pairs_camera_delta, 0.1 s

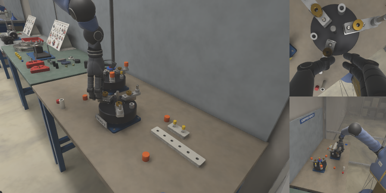R -212 -13 824, -5 87 48, -6 48 -88, 22, tips 0 -19 174, 15 25 178, -15 26 178. Base. Camera 540, 5 -88 -48

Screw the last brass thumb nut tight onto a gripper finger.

position x=-1 y=-9 z=+17 rotation rx=+0.0 ry=-0.3 rz=+0.1 grip=+13 thumb thumb_x=+0 thumb_y=-14 thumb_z=+3 index index_x=+0 index_y=+0 index_z=+0 middle middle_x=+0 middle_y=-1 middle_z=+0 | base forward=+0 left=+0 turn_left=+0.0
